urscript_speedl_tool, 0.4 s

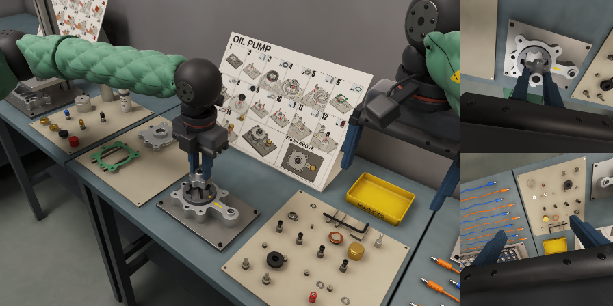R 222 308 353, 0 100 0, -77 0 64, 110. L -49 498 583, 0 100 1, 79 0 -61, 24. Base. Camera 1388, 2 61 79, 100 -3 0

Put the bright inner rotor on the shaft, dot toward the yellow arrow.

speedl(in_tool([0.000, 0.000, 0.000, 0.00, 0.00, 0.00]), a=5) # right
rq_move(0) # right
speedl(in_tool([-0.001, -0.001, 0.024, 0.00, 0.00, 0.00]), a=5) # left
rq_move(216) # left
set_base([0.000, 0.000, 0.000])
